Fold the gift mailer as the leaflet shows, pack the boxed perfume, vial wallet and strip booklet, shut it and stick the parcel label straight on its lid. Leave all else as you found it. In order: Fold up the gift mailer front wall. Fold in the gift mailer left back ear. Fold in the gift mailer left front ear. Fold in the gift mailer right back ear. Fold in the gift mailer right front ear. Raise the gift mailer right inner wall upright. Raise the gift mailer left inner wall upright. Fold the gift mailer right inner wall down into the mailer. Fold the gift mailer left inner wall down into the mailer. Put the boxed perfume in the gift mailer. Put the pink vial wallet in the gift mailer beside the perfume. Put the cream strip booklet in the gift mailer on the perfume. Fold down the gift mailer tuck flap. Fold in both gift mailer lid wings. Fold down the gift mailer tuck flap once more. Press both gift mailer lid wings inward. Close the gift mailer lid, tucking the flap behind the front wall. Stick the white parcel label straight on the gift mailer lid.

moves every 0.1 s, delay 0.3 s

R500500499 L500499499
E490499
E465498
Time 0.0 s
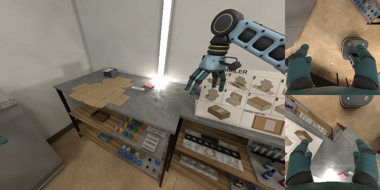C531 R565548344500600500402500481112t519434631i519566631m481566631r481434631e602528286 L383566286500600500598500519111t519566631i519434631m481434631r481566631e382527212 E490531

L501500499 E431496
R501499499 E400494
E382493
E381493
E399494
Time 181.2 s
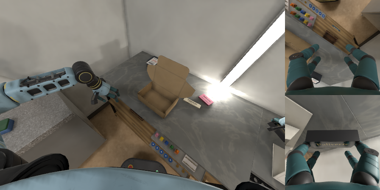C553 R692634294563577505491501600100t518443631i519559631m481531634r481467634e628556230 L455618334522596515403520514064t519540631i519459631m481460631r481540631e384558277 E507553

R438483501499492503500t500510502i500481503m500522503r500478502e499490479
R437485501499491503500t500507502i500486503m500524502r500476501
R436487502498491503500t500505501i500490502m500520499r500480499
R435487503498491503500t500504501i500493501m500515498r500484498
R435488504498491503500t500511502i500482503m500500499r500501500
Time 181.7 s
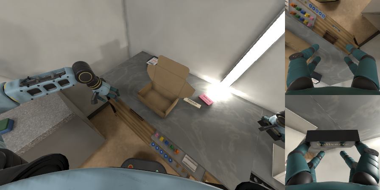C553 R668626295560579511479502598101t518442631i519559631m481539635r481460635e628550221 L455617334523596515403520514064t519540631i519459631m481460631r481540631e384558277 E507553

R435488505499491503500t500521502i500468502m500481499r500519500
R435489506499491503500t500528502i500457500m500468498r500533498
R436490508499491503500i500457499m500472497
R437491508499491503500t500522502i500462501m500489499r500511499
R437492509499491503500t500515503i500474503m500510502r500489502
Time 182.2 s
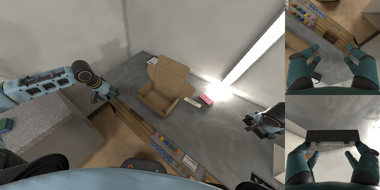C553 R646622297556581516469503595099t518443631i519559631m481532633r481467634e628548219 L455616334523596515403520514064t519540631i519459631m481460631r481540631e384558277 E507553

R437493510499491503500t500510502i500481503m500522503r500478502
R437494510499491503500t500507502i500487503m500524502r500476501
R438495511498491503500t500505501i500490502m500520499r500480499
R438496512499491503500t500504501i499493502m500515498r500484498e500515535
R438496512499491503500t500510502i499482503m500499500r500501500
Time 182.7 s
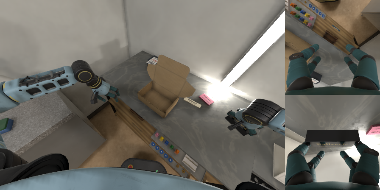C553 R622620301551583521458503591101t518442631i519559631m481536635r481463635e629551225 L455616334523596515403520514064t519540631i519459631m481460631r481540631e384558277 E507553

R438496512499490503500t500520503i499468502m500481500r500520500
R437496512499490503500t500528502i499457500m500468498r500533498
R437496514499491503500r500528497e488519550
R438496515499491503500t500527501i499460499m500486497r500514497
R438497516499491503500t500518501i499471501m500507500r500492500
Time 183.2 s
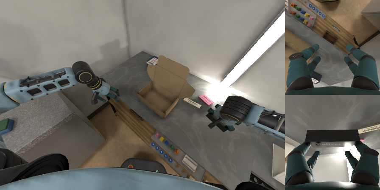C553 R598620306545586525447503585099t518443632i519558631m481532634r481467635e628559239 L455618334522596515403520514064t519540631i519459631m481460631r481540631e384558277 E507553

R439497517499491503500t500513502i499479502m500519502r500480502
R439497519499492503500t500509501i499483502m500523501r500476501
R440497521499492503500t500507501i499487502m500520500r500480500
R442497524499492503500t500505501i499490502m500516499r500484499
R444497527499493502500t500506501i499489502m500509499r500492499e461509547
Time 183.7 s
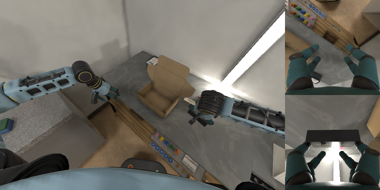C553 R574618312539588529437502578100t518443631i519559631m481533634r481466634e620566259 L455617334523596515403520514064t519540631i519459631m481460631r481540631e384558277 E507553

R445498531499493502500t500511502i499481503m500497500r500503500
R447498535500494502500t500518502i499472502m500485500r500515500
R449499539500494502500t500523502i499464501m500477499r500523499
R453500542500495502500t500522502i499466501m500482499r500518499
R456503544501496502500t500517502i499473502m500496500r500504500
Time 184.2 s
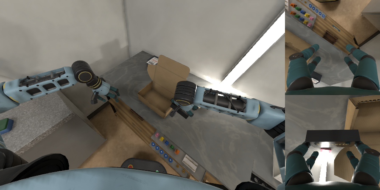C553 R553617323534589530431502572100t518443631i519559631m481542633r481457633e604570277 L455617334523596515403520514064t519540631i519459631m481460631r481540631e384558276 E507553

R458507544501496502500t500512502i499480503m500510501r500490501
R461514542t500509502i499485503m500517501r500483501
R464523539501497501500t500507502i499488502m500517500r500483500
R472524530t500505501i499491502m500514499r500486499
R483518519501498501500t500507501i499488502m500507499r500493499
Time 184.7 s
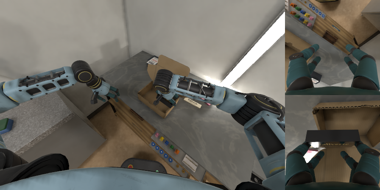C553 R533620341531590531427502568100t518443631i519559631m481538634r481461634e586571289 L455617334523596515403520514064t519540631i519459631m481460631r481540631e384558276 E507553

Rt500513502i499480503m500494500r500505500
Rt500521502i499468502m500480500r500520500
Rt500524502i499462501m500475499r500525499
Rt500522502i499465501m500483499r500517499
Rt500516502i499473502m500499500r500501500
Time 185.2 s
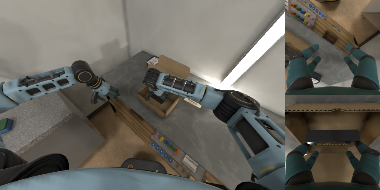C553 R528626348530590532426501567100t518443631i519559631m481540633r481458634e577573291 L455617334523596515403521514064t519540631i519459631m481460631r481540631e385558276 E507553

Rt500512502i499480503m500512501r500488501
Rt500509502i499485503m500518501r500482501
R503499499t500506502i499488502m500518500r500482500
Rt500505501i499490502m500515499r500485499
Rt500506501i499489502m500508499r500492499
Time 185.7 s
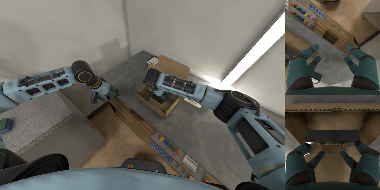C553 R528626348530590532426501567100t518443631i519559631m481535634r481464634e577573291 L455617334523596515403521514064t519540631i519459631m481460631r481540631e384558276 E507553

Rt500513502i499479503m500494500r500506500
Rt500522502i499466501m500478499r500522499
Rt500527501i499458499m500470497r500530497
Rt500525502i499461500m500478498r500522498
R500500499t500519502i499471502m500499500r500502500
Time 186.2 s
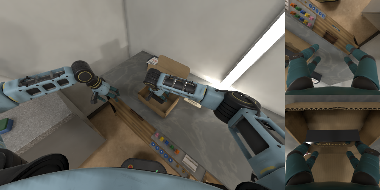C553 R528626348530590532426501567100t518443631i519559631m481540633r481459634e578573291 L455617334523596515403521514064t519540631i519459631m481460631r481540631e384558276 E507553

R499508501t500512502i499481503m500517502r500483502
R498518504t500509502i499485503m500523502r500477502
R497527505t500506501i499488502m500520500r500479500e490507500
R498531506t500505501i499491502m500515499r500485499
R499532504t500506501i499488502m500507499r500493499
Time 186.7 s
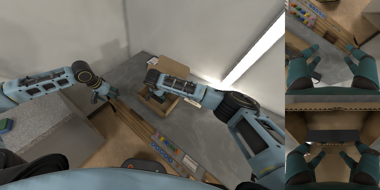C553 R528628349530590532426501567100t518443631i519559631m481535634r481464634e577574291 L455617334523596515403521514064t519540631i519459631m481460631r481540631e384558276 E507553

R501532502t500512502i499480502m500495500r500506500
R501527500t500520502i499469502m500481500r500520500
R501521499t500525502i499463501m500475499r500525499
R499515497t500523502i499465501m500482499r500518499
R498511497t500518502i499473502m500498500r500502500
